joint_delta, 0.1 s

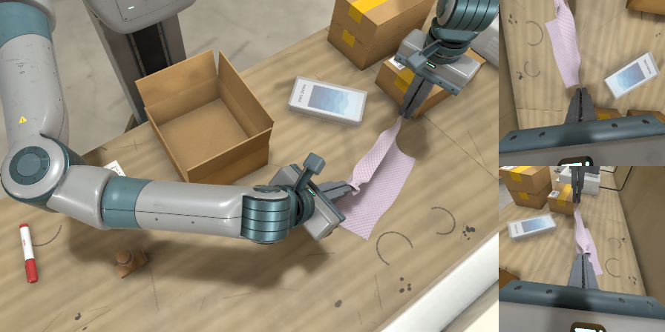R joints 80 21 -81 71 117 -57 -54, 719 71 126, -2 77 -64, 100 3 0, 2. L joints 110 41 -113 89 -75 81 -34, 668 289 161, 0 0 -100, -98 -21 0, 3. Torso joints 664. Camera 885 -258 809, -40 27 -88, 57 82 -1

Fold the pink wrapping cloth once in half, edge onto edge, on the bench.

R496503500505500503500498 L499503498510498496511503
